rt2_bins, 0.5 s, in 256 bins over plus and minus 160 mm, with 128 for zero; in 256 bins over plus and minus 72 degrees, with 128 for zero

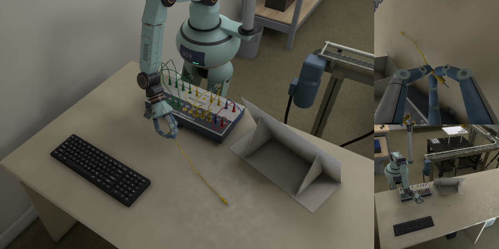R 546 198 62, 30 63 -71, -31 -64 -70, 11, tips 0 -21 147, 9 -2 140, -10 -3 141. Base. Camera 1334 813 1147, -58 -39 -71, -56 83 0

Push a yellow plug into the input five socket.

0 112 93 95 128 128 129 239 128 128 128 128 128 128 128 128 128 128 128 128
